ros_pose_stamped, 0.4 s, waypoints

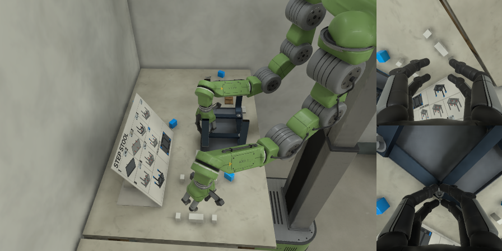R 458 -13 921, -1 0 -100, -70 72 0, 0, tips 18 -8 147, 18 8 147, -18 10 148, -18 -7 147. L 468 403 1003, 13 -11 -99, 67 74 0, 37, tips 18 26 146, 18 -27 146, -18 -26 146, -18 27 146. Base. Camera 425 891 1874, 9 -70 -71, -100 -9 -4
right_pose: {position: {x: 0.4576, y: -0.0128, z: 0.9211}, orientation: {x: 0.375, y: -0.927, z: 0.001, w: 0.003}}
right_gripper: {position: 0.0002}
right_thumb: {thumb_x: 0.0182, thumb_y: -0.0080, thumb_z: 0.1475}
right_index: {index_x: 0.0184, index_y: 0.0081, index_z: 0.1473}
right_middle: {middle_x: -0.0184, middle_y: 0.0095, middle_z: 0.1477}
right_ring: {ring_x: -0.0184, ring_y: -0.0073, ring_z: 0.1468}
left_pose: {position: {x: 0.4678, y: 0.4034, z: 1.0028}, orientation: {x: 0.357, y: 0.930, z: -0.030, w: 0.080}}
left_gripper: {position: 0.0371}
left_thumb: {thumb_x: 0.0184, thumb_y: 0.0265, thumb_z: 0.1462}
left_index: {index_x: 0.0184, index_y: -0.0266, index_z: 0.1460}
left_middle: {middle_x: -0.0184, middle_y: -0.0263, middle_z: 0.1461}
left_ring: {ring_x: -0.0184, ring_y: 0.0267, ring_z: 0.1464}
base: {forward: 0.0000, left: 0.0000, turn_left: 0.000}

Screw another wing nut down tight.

right_pose: {position: {x: 0.4573, y: -0.0129, z: 0.9197}, orientation: {x: 0.146, y: -0.989, z: 0.002, w: 0.002}}
right_gripper: {position: 0.0001}
right_thumb: {thumb_x: 0.0181, thumb_y: 0.0190, thumb_z: 0.1302}
right_index: {index_x: 0.0184, index_y: -0.0274, index_z: 0.1227}
right_middle: {middle_x: -0.0184, middle_y: -0.0282, middle_z: 0.1213}
right_ring: {ring_x: -0.0184, ring_y: 0.0264, ring_z: 0.1233}
left_pose: {position: {x: 0.4682, y: 0.4037, z: 1.0025}, orientation: {x: 0.356, y: 0.931, z: -0.027, w: 0.077}}
left_gripper: {position: 0.0369}
left_thumb: {thumb_x: 0.0184, thumb_y: 0.0257, thumb_z: 0.1462}
left_index: {index_x: 0.0184, index_y: -0.0267, index_z: 0.1459}
left_middle: {middle_x: -0.0184, middle_y: -0.0264, middle_z: 0.1460}
left_ring: {ring_x: -0.0184, ring_y: 0.0268, ring_z: 0.1463}
base: {forward: 0.0003, left: -0.0001, turn_left: 0.000}
